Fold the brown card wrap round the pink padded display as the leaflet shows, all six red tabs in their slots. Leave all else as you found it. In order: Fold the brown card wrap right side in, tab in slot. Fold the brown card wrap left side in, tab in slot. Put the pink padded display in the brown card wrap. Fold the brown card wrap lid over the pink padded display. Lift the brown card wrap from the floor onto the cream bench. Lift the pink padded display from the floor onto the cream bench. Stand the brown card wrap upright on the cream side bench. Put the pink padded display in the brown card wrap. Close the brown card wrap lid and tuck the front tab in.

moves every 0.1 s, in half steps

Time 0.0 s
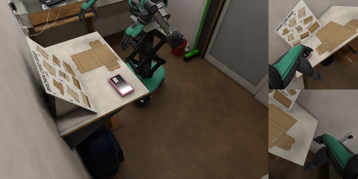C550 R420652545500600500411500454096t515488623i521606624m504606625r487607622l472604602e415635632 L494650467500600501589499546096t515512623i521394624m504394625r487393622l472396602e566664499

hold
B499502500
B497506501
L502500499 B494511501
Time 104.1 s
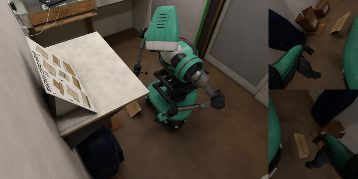C550 R501847553503600508459509409080t515499624i523594626m507594625r490540566l479539560e524734626 L561847452508600500599492492079t515500624i524406625m506406625r490460566l478461560e645745432

B504518500
hold
hold
hold
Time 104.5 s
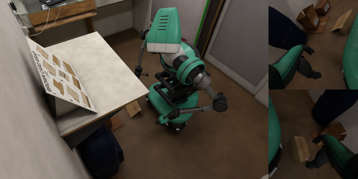C550 R502847549503600508459508409080t515499624i523594626m507594625r490540566l479539560e526734622 L562847448508600499599491492079t515500624i524406625m506406625r490460566l478461560e647745428

hold
L500500500
Rt500499500i500502500r500500501
Rt500495500i499506500m499504500r500499515l501498506
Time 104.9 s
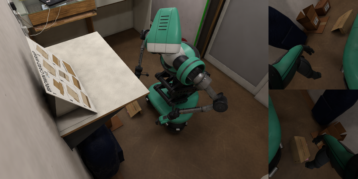C550 R502847549503600508459508409080t515499624i523595626m507594625r490540566l479539560e526734622 L562847448508600499599492492079t515500624i524406625m506406625r490460566l478461560e647746428

Rt500491500i498509499m498508500r499510540l500502528
Rt500490499i498505499m498510500r495547553l496528546
Ri499505499m498508500r498567537l493557537
Rr499548514l492558514
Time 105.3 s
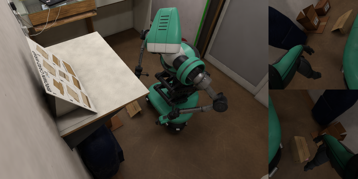C550 R502847549503600508459508409096t515489623i521603625m505604625r487566618l478552601e526734622 L562847448508600499599492492079t515500624i524406625m506406625r490460566l478461560e647746428

Rr501520499l497535497
Rr500509498l499516494
R502508504504492503500t500503501i499496501m500497500r500503499l500504498
R506542515520466512500t500504501i499495502m500499500
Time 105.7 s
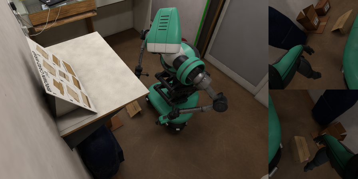C550 R503848549502600509461509408096t515488623i521605624m504606625r487605622l472602603e525734622 L562847448508600499599492492079t515500624i524406625m506406625r490460566l478461560e647746428

R510576527534438520500t500510503i500492503m500497501
R512584526539422522500t500503501i500499501m500499500
R514576517535418518500t500499500i500501500m500498500
R513564507530416513500
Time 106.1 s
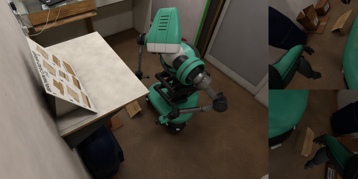C550 R504863555479593529506531405093t515494625i521600626m504603626r487603622l472601604e516743614 L562847448508600499599491492079t515500624i524406625m506406625r490460566l478461560e647746428

R512558498527416508500
R509550491523414505500
R506546485520412503500
R502540483516412500500
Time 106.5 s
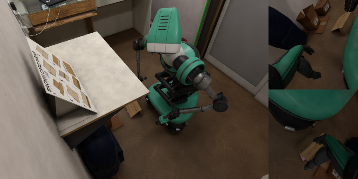C550 R505874553456587525557548433095t515492624i521601626m504603625r487603622l472601604e507751603 L562847448509600499599491492079t515500624i524406625m506406625r490460566l478461560e647746428

R498534480515414499500
R493530479514414497500
R489528476511414496500
R484524475511412494500
